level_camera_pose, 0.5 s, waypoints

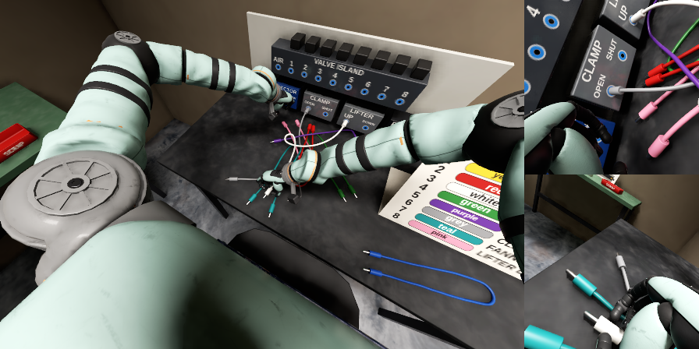R -5 533 233, -15 97 -21, -82 -1 57, 9, tips 15 24 90, 15 55 92, 5 37 62. L 53 469 538, -10 96 25, -85 5 -53, 14, tips 14 -20 90, 14 -59 91, 6 -36 62. Base. Head 30 56. Camera 536, -4 87 49, 100 5 0
R499633308485597479418499557009t500500500i500500500m500500500 L513617384490596525415505447014t500500500i500500500m500500500 B500500500 E500500

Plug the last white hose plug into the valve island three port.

R499634308485597479418500557010t500499500i499500500
